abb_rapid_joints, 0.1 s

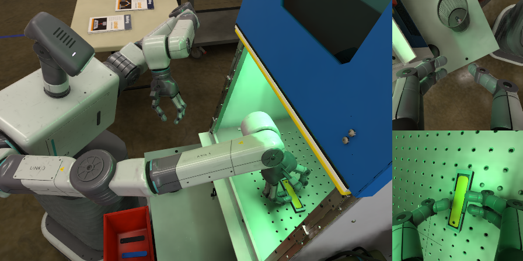R joints 120 -15 -76 25 -112 75 -14, 822 153 952, 52 11 -85, -46 -80 -39, 22, tips 0 -20 130, 12 18 130, -12 22 130. L joints -4 101 57 143 -67 86 -106, 372 213 954, 26 -15 -95, -95 -21 -22, 34, tips 0 26 146, 12 -25 146, -12 -25 147. Torso joints 95. Camera 816 -326 1625, -37 58 -73, 84 54 0
T_ROB_R: MoveAbsJ [119.6,-15.3,-75.9,25.0,-112.0,74.6,-14.5], vmax, fine, tool0;
T_ROB_R: g_MoveTo 22.4;
T_ROB_R: Set_thumb [0.0,-19.7,129.8];
T_ROB_R: Set_index [11.5,17.9,130.5];
T_ROB_R: Set_middle [-11.5,21.8,129.8];
T_ROB_L: MoveAbsJ [-3.5,100.6,56.8,142.8,-67.3,86.2,-106.1], vmax, fine, tool0;
T_ROB_L: g_MoveTo 33.9;
T_ROB_L: Set_thumb [0.0,26.0,145.8];
T_ROB_L: Set_index [11.5,-24.8,146.4];
T_ROB_L: Set_middle [-11.5,-25.1,146.5];
Set_torso [94.8];

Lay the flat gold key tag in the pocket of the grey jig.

T_ROB_R: MoveAbsJ [119.4,-14.9,-76.1,25.7,-112.1,74.3,-14.1], vmax, fine, tool0;
T_ROB_R: g_MoveTo 30.3;
T_ROB_R: Set_thumb [0.0,-23.7,129.8];
T_ROB_R: Set_index [11.5,22.9,130.5];
T_ROB_R: Set_middle [-11.5,31.8,132.8];
T_ROB_L: MoveAbsJ [-3.5,100.7,56.8,142.8,-67.2,86.2,-106.2], vmax, fine, tool0;
T_ROB_L: g_MoveTo 34.1;
T_ROB_L: Set_thumb [0.0,26.2,145.7];
T_ROB_L: Set_index [11.5,-24.9,146.4];
T_ROB_L: Set_middle [-11.5,-25.2,146.5];
